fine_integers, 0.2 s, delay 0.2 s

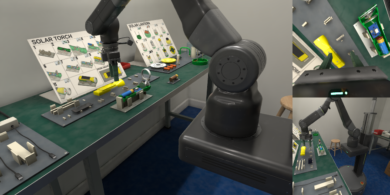R 591 -95 81, 0 0 -100, -83 56 0, 58. Base. Camera -31 561 370, 52 -75 -41, -83 -55 -5
59140,-9546,8132,14657,-27736,20,5835,0,0,0

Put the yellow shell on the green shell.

62121,-8732,7114,18265,-25591,-27,5835,-8,-1,0
